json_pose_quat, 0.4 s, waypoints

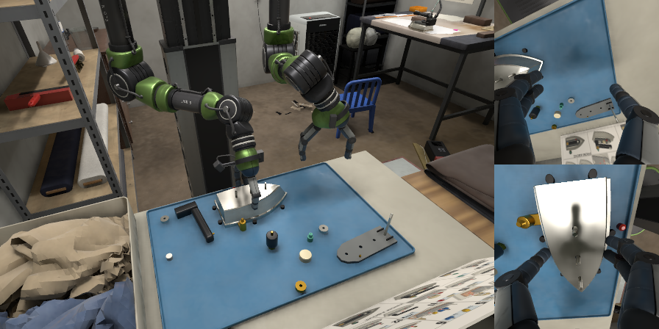R 381 -14 858, -1 1 -100, -100 1 1, 80, tips 0 -48 145, 12 50 146, -12 48 146. L 418 199 955, 0 0 -100, 43 90 0, 102, tips 0 60 146, 12 -59 147, -12 -59 147. Base. Camera 975 -220 1419, -76 26 -59, 36 93 -4
{"right": {"position": [0.381, -0.014, 0.858], "rotation": [0.001, 0.705, -0.709, -0.006], "gripper": 0.080, "thumb": [0.000, -0.048, 0.145], "index": [0.012, 0.050, 0.146], "middle": [-0.012, 0.048, 0.146]}, "left": {"position": [0.418, 0.199, 0.955], "rotation": [0.001, 0.220, 0.975, -0.001], "gripper": 0.102, "thumb": [0.000, 0.060, 0.146], "index": [0.012, -0.059, 0.147], "middle": [-0.012, -0.059, 0.147]}, "base": [0.000, 0.000, 0.000]}

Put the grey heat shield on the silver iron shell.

{"right": {"position": [0.380, -0.014, 0.857], "gripper": 0.091, "thumb": [0.000, -0.055, 0.145], "index": [0.012, 0.054, 0.147], "middle": [-0.012, 0.053, 0.146]}, "left": {"gripper": 0.067, "thumb": [0.000, 0.042, 0.142], "index": [0.012, -0.039, 0.140], "middle": [-0.012, -0.040, 0.142]}}
